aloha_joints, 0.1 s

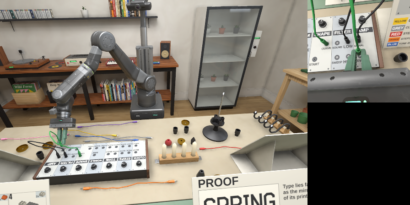R joints 48 49 72 51 40 -84, 525 -440 106, 68 0 -73, 0 -100 1, 10. Torso joints 455. Base. Camera 1155 0 668, -87 4 -49, 6 100 -2
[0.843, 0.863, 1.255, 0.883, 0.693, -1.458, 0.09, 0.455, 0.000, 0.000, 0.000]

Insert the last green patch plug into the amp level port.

[0.850, 0.873, 1.252, 0.917, 0.699, -1.492, 0.00, 0.455, 0.000, 0.000, 0.000]
